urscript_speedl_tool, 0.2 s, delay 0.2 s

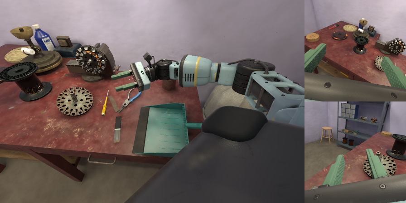R -139 330 408, -92 3 -39, -38 -35 86, 44. L -503 16 -42, -38 26 89, 92 11 37, 110. Camera 522, 0 73 68, 100 0 0

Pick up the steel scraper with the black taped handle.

speedl(in_tool([-0.085, -0.040, 0.065, 1.14, -0.45, -0.11]), a=5) # right
rq_move(154) # right
speedl(in_tool([0.000, 0.000, 0.000, 0.00, 0.00, 0.00]), a=5) # left
rq_move(0) # left
